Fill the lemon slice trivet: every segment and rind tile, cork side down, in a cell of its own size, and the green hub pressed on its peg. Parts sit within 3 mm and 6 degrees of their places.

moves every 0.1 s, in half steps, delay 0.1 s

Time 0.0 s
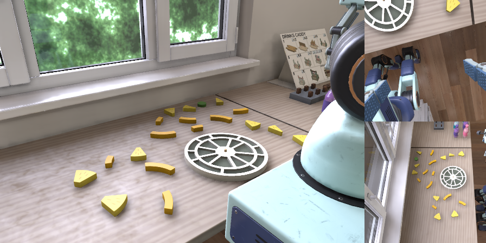C525 R592536404498600503582500557138e599439320

hold
B500498500
B501493500
B503487500
B504480500
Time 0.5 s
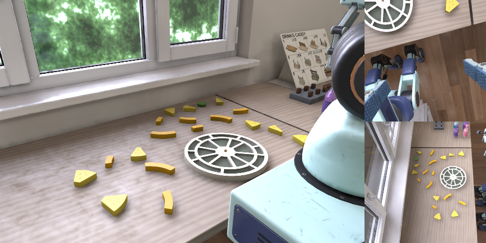C525 R594536405498600503582500557138e600439321

B505475500
B506470500
B507468500
B507466500
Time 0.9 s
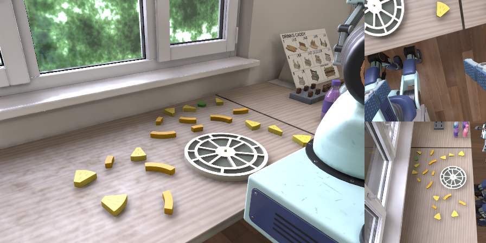C525 R602536414498600503582500557138e607439329

B507466500
B507467500
B506470500
B505474500
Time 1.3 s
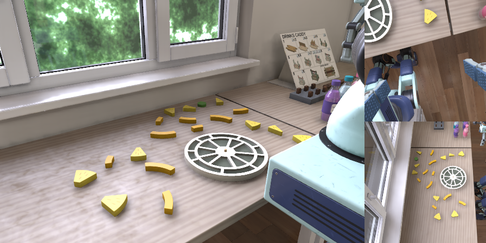C525 R612536425498600503582500557138e617439340

B504479500
B504484500
B502491500
hold
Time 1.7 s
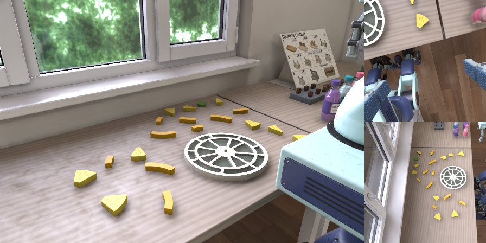C525 R618536431498600503582501557138e624439348

hold
hold
hold
hold
R492512510500494500496
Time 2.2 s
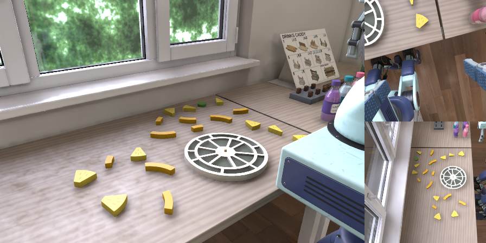C525 R618536431498600503582500557138e624439348

R482524525500488500489
R474534535500482500500
R470540543500476500494
R468542544500468500500
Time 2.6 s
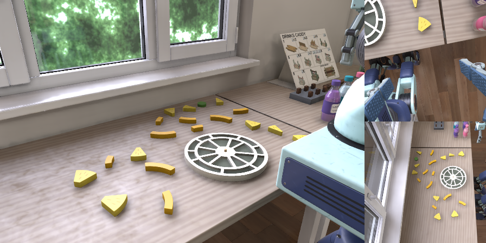C525 R615540436497600502577501564127e624439355

R468542546502464500494
R470540545502464500500
R472538543502466500495
R473536541502466500500
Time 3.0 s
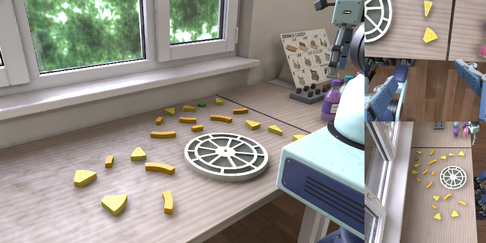C525 R608550446497600501558501581113e629442370

R474538537502464500496
R476536538502466500500
R476536538502464500495
R476536536502464500500
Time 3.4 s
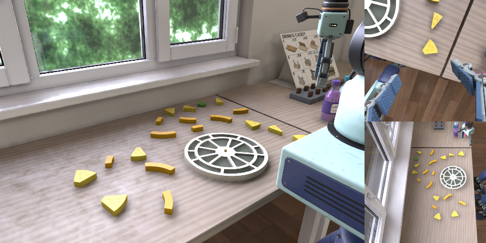C525 R602558454496600500534501594101e635449383

R474536535502466500496
R472536535502466500500
R474536537502466498494
R476536536502464498500
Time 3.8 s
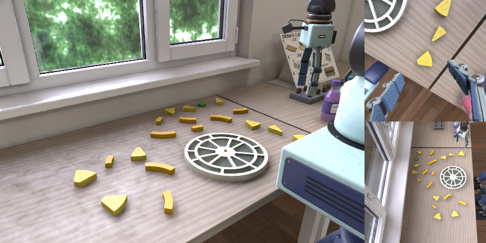C525 R596566462496600499508501600090e638458396

R474540535500464500495
R477548532500464500500
R479556530502466500497
R480562526502466500500
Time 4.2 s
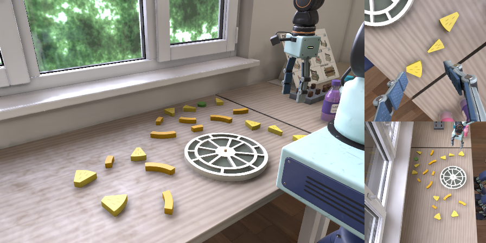C525 R591575470497600498480501598076e638467408

R482566525502468500500
R485564521502474500500
R488558518502484500500
R491548512502492500500
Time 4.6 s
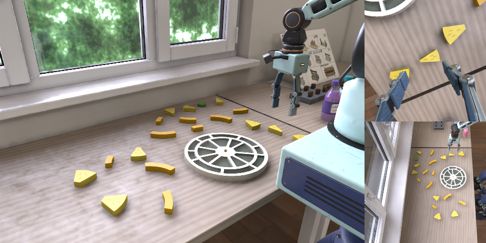C525 R587589476497600498458501591072e637478418

R494536509
R499518504
hold
R500500498
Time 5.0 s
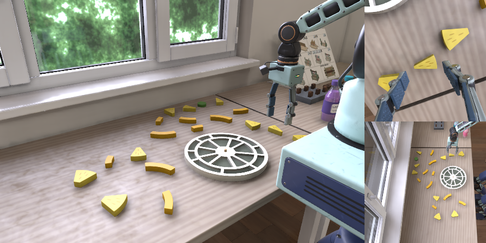C525 R586598478497600498455500589072e637484422

hold
R500502500
R500510500
R500522500
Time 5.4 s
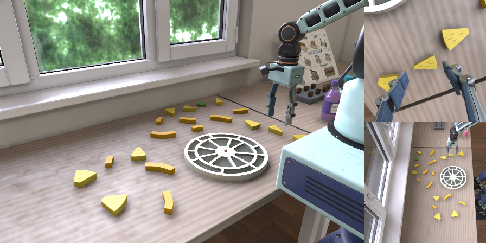C525 R586598477497600498455500589072e637484422

R498530498
R497534497
R498530500
R500524500
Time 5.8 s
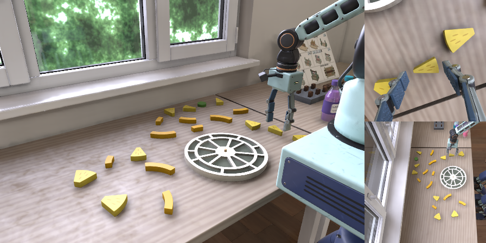C525 R585604477497600498455500589072e636487424

R498514500
R498504500500500500500
R500500500
hold
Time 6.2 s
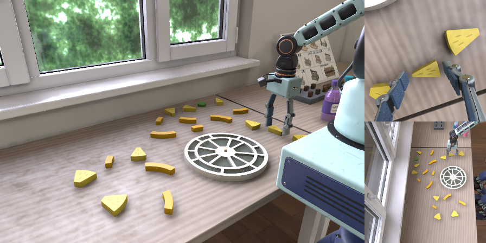C525 R585607477497600498455500589072e636489425

R500500500500500500475
hold
hold
hold
hold
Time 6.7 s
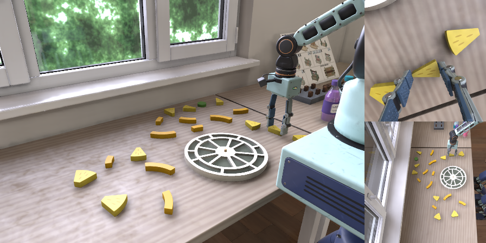C525 R585607477497600498455500589053e636489425

hold
hold
hold
R502482500
R500462500500502500500
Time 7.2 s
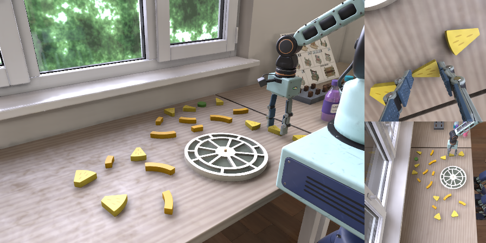C525 R585607477497600498455500589053e636489425

R497452495500516500500
R494454489498530500500
R487462485498536500500
R480472479500538500500
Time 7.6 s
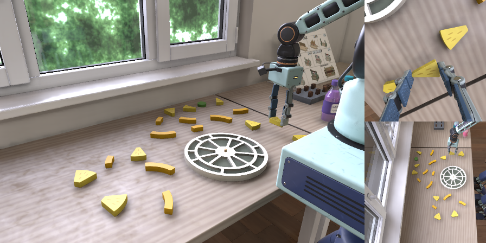C525 R584597476497600499469500595053e636483422

R477480475500538500500
R479486475500536500500
R479492475500536500500
R479496475498536502500
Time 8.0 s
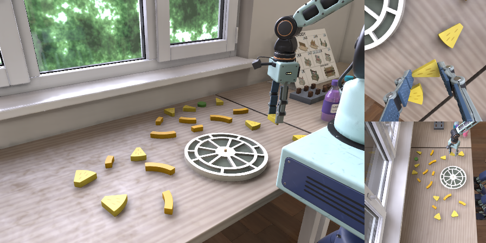C525 R579593470497600500497500600053e633476420

R479496475498536502500
R480496477500536500500
R480498477500536500500
R480498479500536500500
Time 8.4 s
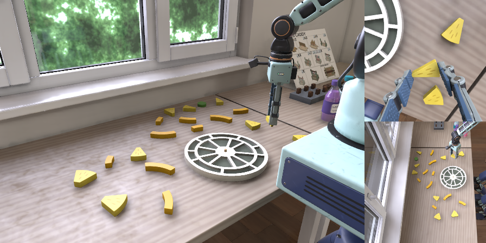C525 R575592465497600501525500597053e629471419

R480500477498538500500
R482502478498538500500
R484502480500536500500
R483498482500536500500e474476496
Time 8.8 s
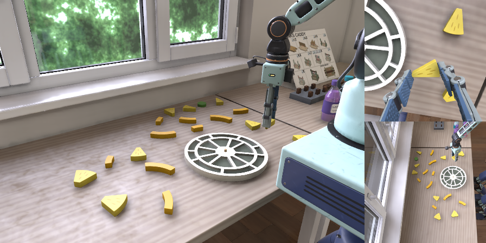C525 R571592460497600501551501586053e625467419

R482498480500538500500
R482500480500536500500
R484500480500536500500
R484500478500538502500
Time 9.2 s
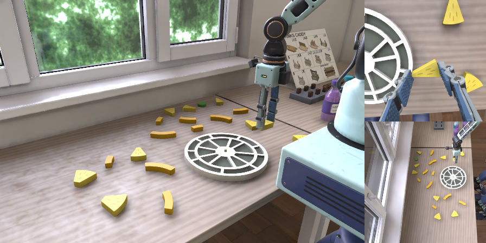C525 R567592456498600502573500568053e619463419

R484498480500536500500
R484498480500536500500
R483500482500536500500
R483500482500536500500
